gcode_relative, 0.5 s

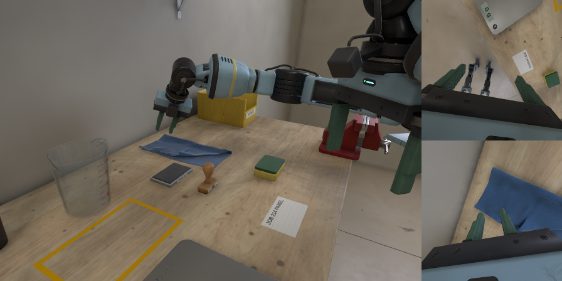R 643 -647 84, 27 -33 -91, -95 7 -31, 34. L 428 -59 238, 0 0 -100, 0 -100 0, 110. Camera 718 202 403, -24 -88 -40, -97 26 2

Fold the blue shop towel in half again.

T1 G91 G1 X-39.0 Y0.4 Z-0.5 A10.1 B3.3 C-16.2 S33.8
T2 G91 G1 X0.0 Y0.1 Z0.0
